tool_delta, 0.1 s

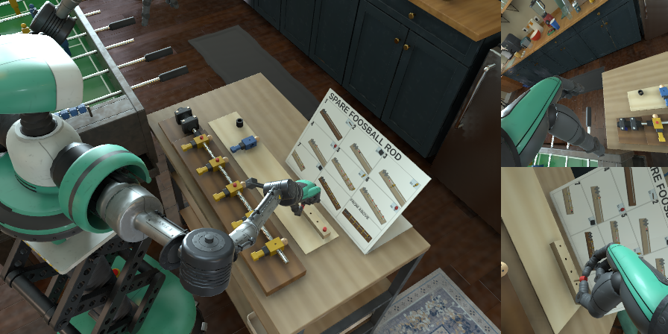R 154 1018 694, 23 97 -11, 49 -2 87, 1, tips 17 35 106, 19 56 108, 7 45 63, -10 42 57, -22 42 51. L -254 620 1083, 0 100 0, -60 0 -80, 96, tips 15 12 123, 21 -106 124, 4 -106 125, -13 -107 122, -28 -104 102. Base. Camera 1890, 0 77 64, 100 0 0

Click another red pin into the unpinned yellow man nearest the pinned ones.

R554474487499500499499t501510495i502489494m500500500r500500500l500500500 L500500500500500500500
